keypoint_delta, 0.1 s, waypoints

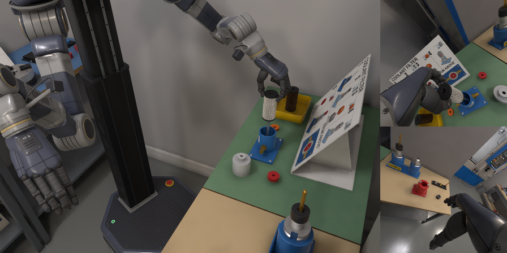R -311 508 456, 0 100 0, 65 0 -76, 96, tips 15 -12 123, 21 106 124, 4 106 125, -13 107 122, -28 104 102. L 220 602 884, 0 100 0, -88 0 47, 35, tips 14 -20 124, 24 -70 125, 6 -69 125, -10 -42 56, -22 -42 51. Base. Camera 838, -5 63 78, 100 7 0

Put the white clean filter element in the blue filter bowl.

R500500500500500500500500500 L500564500513500492488500506t503479495i498512497m500509496r500500500l500500500 B500500500
